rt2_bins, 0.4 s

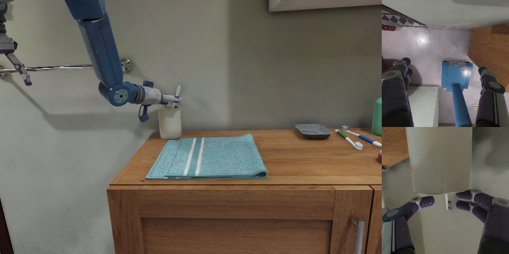R 771 -291 127, 79 -56 -26, 58 82 -1, 36, tips 0 -28 130, 12 26 131, -12 26 131. L 659 225 220, 0 0 -100, 0 -100 0, 126, tips 0 75 145, 12 -74 147, -12 -74 147. Camera -153 -452 267, 96 11 -25, 10 -99 -5

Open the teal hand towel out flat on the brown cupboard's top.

0 96 143 141 130 138 132 181 128 128 128 128 128 128 128 128 128 128 128 128 128 128 128 0 128 128 128 128 128 128 128 128 128
